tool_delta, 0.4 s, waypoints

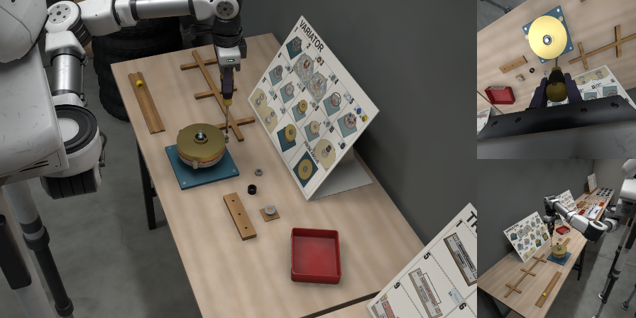R -8 888 1116, 0 100 0, -17 0 99, 31. Base. Camera 1982, 2 72 70, 100 -3 0

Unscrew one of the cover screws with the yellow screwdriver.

R497503500500500610469 B500500500
